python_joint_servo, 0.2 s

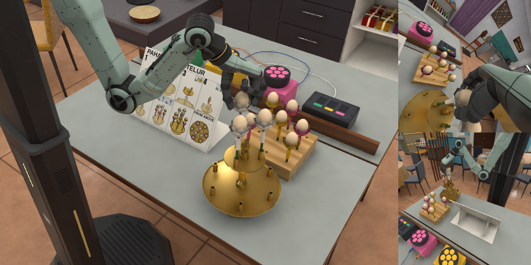R joints 63 14 128 16 -106 -36, 351 -407 384, -9 -20 -98, 93 -37 -1, 50, tips 20 20 149, 31 90 150, 8 89 150, -14 51 67. Torso joints 837. Base. Camera -371 -978 1060, 52 54 -66, 72 -69 0
arm.servo_j([1.098, 0.246, 2.240, 0.275, -1.854, -0.627])
arm.gripper.move(0.050)
arm.move_thumb(0.020, 0.020, 0.149)
arm.move_index(0.031, 0.090, 0.150)
arm.move_middle(0.008, 0.089, 0.150)
arm.move_ring(-0.014, 0.051, 0.067)
torso.move(0.837)
base.move(0.000, 0.000, 0.000)

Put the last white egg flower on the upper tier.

arm.servo_j([1.098, 0.234, 2.233, 0.273, -1.836, -0.633])
arm.gripper.move(0.035)
arm.move_thumb(0.021, 0.036, 0.147)
arm.move_index(0.030, 0.081, 0.149)
arm.move_middle(0.008, 0.081, 0.148)
